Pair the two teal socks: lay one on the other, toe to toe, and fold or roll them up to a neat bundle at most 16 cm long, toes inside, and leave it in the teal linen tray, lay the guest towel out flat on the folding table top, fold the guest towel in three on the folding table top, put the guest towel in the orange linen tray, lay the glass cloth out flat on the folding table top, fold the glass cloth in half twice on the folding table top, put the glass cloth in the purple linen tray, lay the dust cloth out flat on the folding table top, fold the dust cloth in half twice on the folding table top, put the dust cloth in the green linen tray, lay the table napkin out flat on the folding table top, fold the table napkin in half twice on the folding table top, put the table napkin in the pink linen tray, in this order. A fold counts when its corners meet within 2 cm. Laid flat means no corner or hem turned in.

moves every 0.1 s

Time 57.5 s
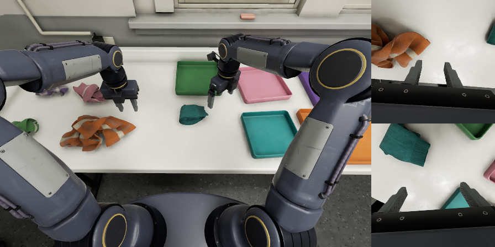C556 R534638373500600500576500565109e566550307 L445635356501600500600499502044e424541289 E500556

R501499499 L502500500
R502499499
hold
hold
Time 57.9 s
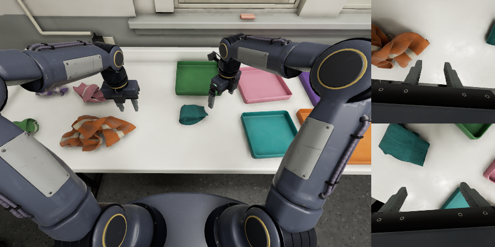C556 R535638373500600500576500565109e567550307 L445635356501600500600499502044e425541289 E500556

hold
R494503500500503501494
R488508501500506502480
R483513502499510504500 L500499499
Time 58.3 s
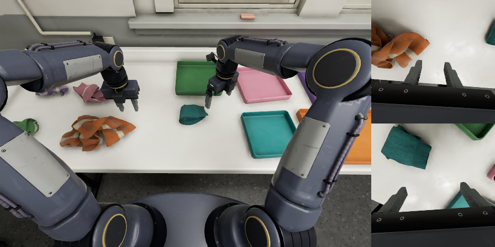C556 R531641373498600500580502560107e566550308 L445635356501600500600499502044e425541289 E500556

R480517502498512504466
R480519502498513504500
R482521502498513505476
R484522502498514505500
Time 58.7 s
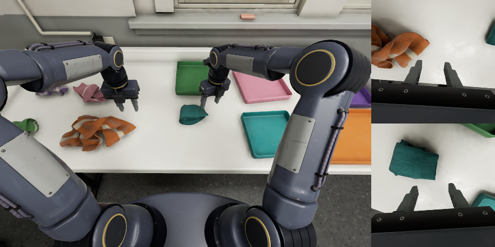C556 R524648374492600497588508546061e562554314 L445635356501600500600499502044e425541289 E500556

R486523502498513504495
R487525502499511504500
R490526502499509503500
R492528501499506502500
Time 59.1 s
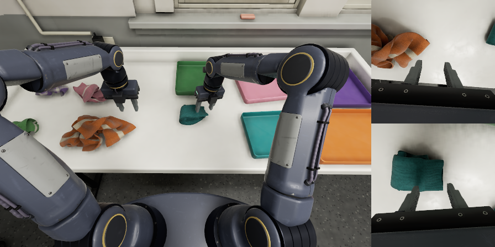C556 R519659375487599497594514531056e560559319 L445635356501600500600499502044e425541289 E500556

R493528501499504501500
R495524501500502501500
R497517501500502501500
R499508500
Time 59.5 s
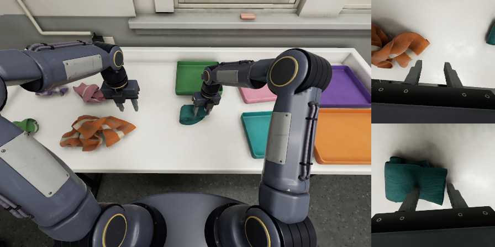C556 R517669376485599496595516526056e558564323 L445635356501600500600499502044e425541289 E500556

hold
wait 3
R500501499
hold
hold
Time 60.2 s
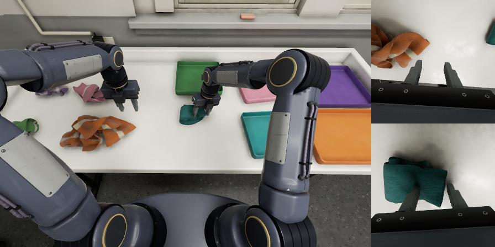C556 R516670376485599496595516526056e558565324 L445635356501600500600499502044e425541289 E500556

R500501499
hold
R500501499500500500491
R499501499500500501500
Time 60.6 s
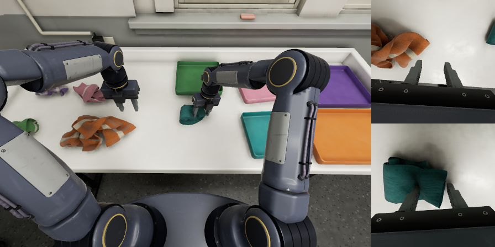C556 R516670376485599496595516526056e558565324 L445635356501600500600499502044e425541289 E500556

R498500498500500502483
R497500498500500502500
R498500498499500502490
R497501498499499503500
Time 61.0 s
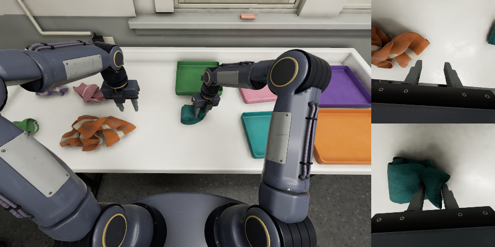C556 R515670376482598495595519526034e559566324 L445635356501600500600499502044e425541289 E500556

R497501498499499503490
R497501498499500502500
R498501498499500502490
R497501498499500503500
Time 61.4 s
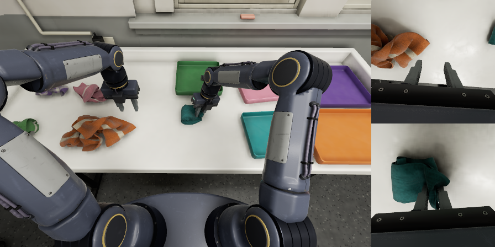C556 R514670376478597494594523526016e560567325 L445635356501600500600499502044e425541289 E500556

R497502498500500503494
R497501498500500502500
R497501498499500502494
R496501498499500503495
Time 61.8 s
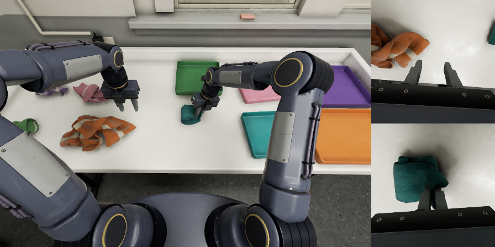C556 R513670375475596493593526526008e561567325 L445635356501600500600499502044e425541289 E500556

R497502498
R498501498499499502500
hold
R499502498500500500500
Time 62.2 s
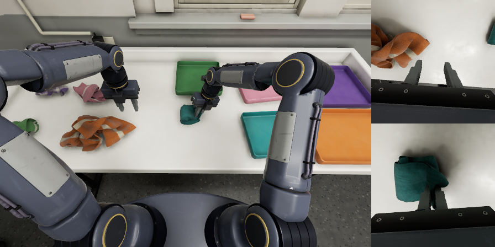C556 R512670375471595492592530526008e563568325 L445635356501600500600499502044e425541289 E500556

hold
hold
hold
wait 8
R499498498
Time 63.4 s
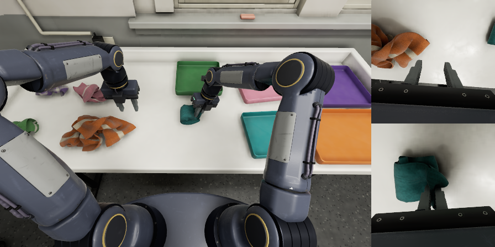C556 R512670375472596493592529526008e562568325 L445635356501600500600499502044e425541289 E500556

R498494498
R497489498
R497485498
R498483499
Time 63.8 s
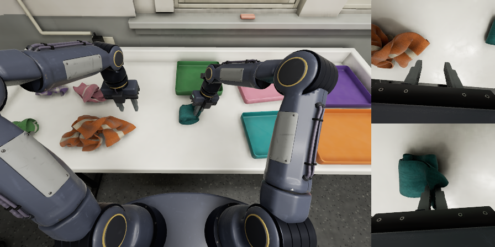C556 R511666375472596492592529526008e562566324 L445635356501600500600499502044e425541289 E500556

R498483499
R498487499
R498490499
R499494499
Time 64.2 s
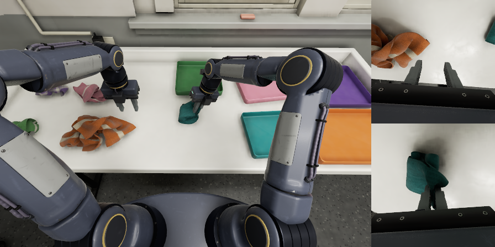C556 R510660375472596492592529526008e562563322 L445635356501600500600499502044e425541289 E500556

hold
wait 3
R501490499
R501480499500501499500
R501469498
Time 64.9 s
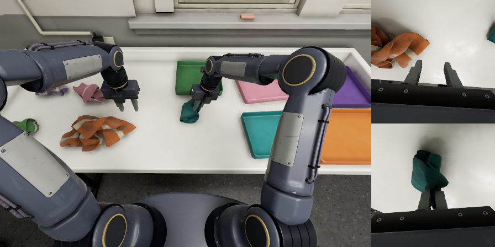C556 R510657374472596492592529525008e562561320 L445635356501600500600499502044e425541289 E500556

R502465497500502499500
R503465497500502499500
R504470496501502498500
R507476496501502498500
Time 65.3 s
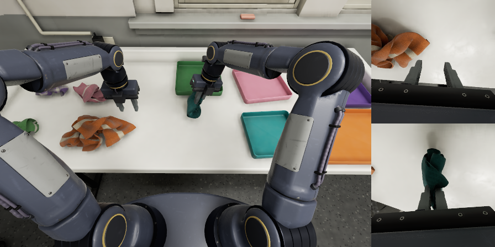C556 R511644374474596493593527523008e562555315 L445635356501600500600499502044e425541289 E500556

R511480494500502498500
R518483493
R525484491500501498500
R532486490501502498500
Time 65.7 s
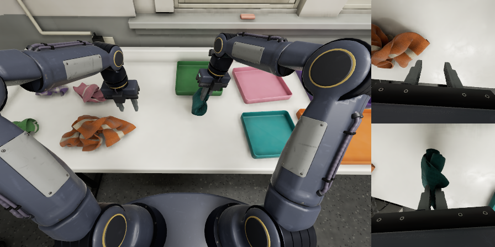C556 R518636371476597495595524521008e565551309 L445635356501600500600499502044e425541289 E500556

R536487488500502498500
R539490488500502499500
R539493488500502498500
R537497489
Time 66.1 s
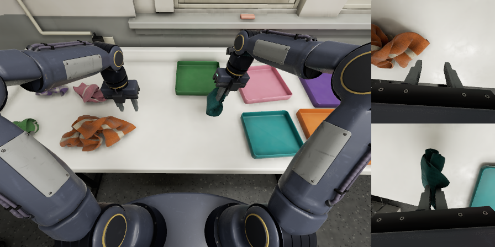C556 R534632367479598496596522518008e572546300 L445635356501600500600499502044e424541289 E500556

R534498489500501499500
R533499489
R533500489500501500500
R534501489500502500500
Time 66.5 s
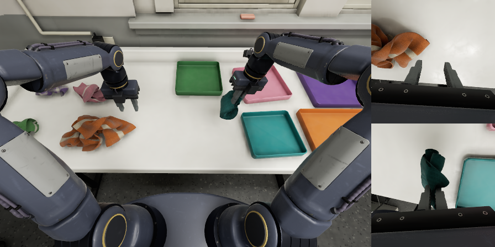C556 R548632363479598496596521517008e577545294 L445635357501600500600499502044e424541289 E500556

R535501489
R534500489
R534500489500501499500
R534501489
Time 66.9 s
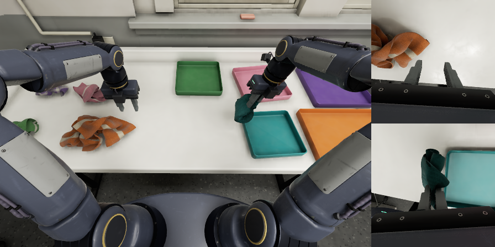C556 R560632359479598497596521516008e581543289 L445635357501600500600499502044e424541289 E500556

R533502489500502500500
R531502490
R530502491
R528503491500501500500
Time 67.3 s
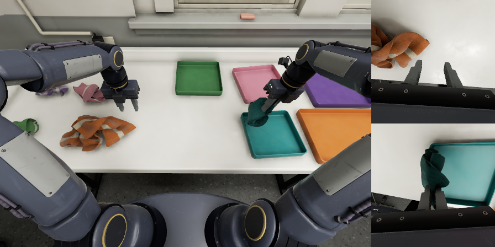C556 R576633355479598497597521514008e584543285 L445635357501600500600499502044e424541289 E500556

R526507491
R523515493500502501500
R521522494499502502500
R515522495
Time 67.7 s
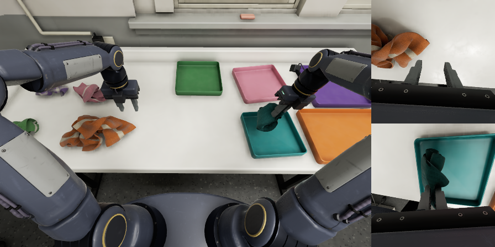C556 R585639352477597497597523511008e587545286 L445635357501600500600499502044e424541289 E500556

R511516495500501501500
R504508496
R501502498
hold
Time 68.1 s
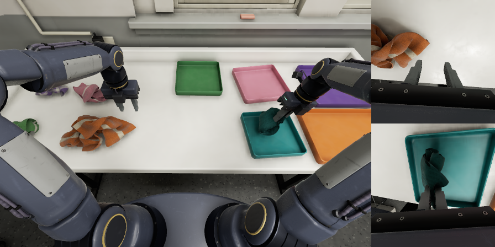C556 R588644351476597497596524511008e588546287 L445635357501600500600499502044e424541289 E500556

hold
hold
hold
R499499499
